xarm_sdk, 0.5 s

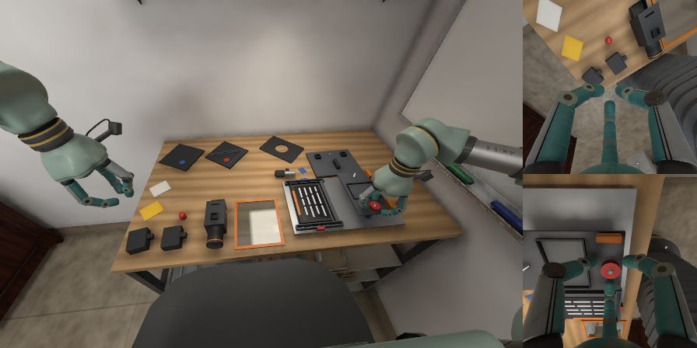R 404 -387 857, 0 0 -100, -87 50 0, 43, tips 0 -29 146, 26 15 147, -26 15 147. L 403 284 998, 0 -18 -98, 0 -98 18, 20, tips 0 18 147, 16 -9 147, -15 -9 147. Base. Head -6 46. Camera 105 -8 1337, 69 -7 -72, -10 -100 0
right.set_servo_cartesian([404.0, -387.2, 857.2, 180.0, -0.2, -119.7])
right.set_gripper_position(260)
right.move_thumb(0.0, -29.5, 146.5)
right.move_index(25.8, 14.8, 146.6)
right.move_middle(-26.0, 14.7, 146.7)
left.set_servo_cartesian([402.6, 284.0, 997.5, 169.8, -0.2, 0.2])
left.set_gripper_position(119)
left.move_thumb(0.0, 18.0, 146.8)
left.move_index(15.8, -9.0, 146.9)
left.move_middle(-15.3, -9.1, 146.6)
base.move(0.0, 0.0, 0.0)
head.move(-5.7, 45.8)

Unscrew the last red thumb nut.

right.set_servo_cartesian([403.8, -387.2, 856.2, 180.0, -0.2, -119.7])
right.set_gripper_position(196)
right.move_thumb(0.0, -24.5, 146.5)
right.move_index(21.7, 11.8, 146.6)
right.move_middle(-21.0, 12.7, 146.7)
left.set_gripper_position(117)
left.move_index(15.4, -8.6, 147.1)
left.move_middle(-15.6, -8.5, 146.7)
base.move(0.0, 0.1, 0.0)
head.move(-5.7, 45.6)
